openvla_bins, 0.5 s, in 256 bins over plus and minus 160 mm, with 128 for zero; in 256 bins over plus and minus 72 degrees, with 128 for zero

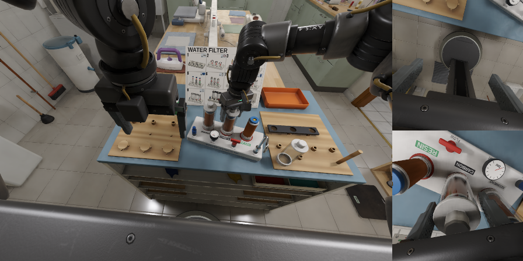R 145 -60 591, 0 59 81, -94 27 -20, 68. L -88 -2 302, 0 60 80, 100 7 -5, 110. Camera 1462, 0 -60 -80

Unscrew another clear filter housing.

128 128 128 128 128 128 107 128 128 128 128 128 128 255
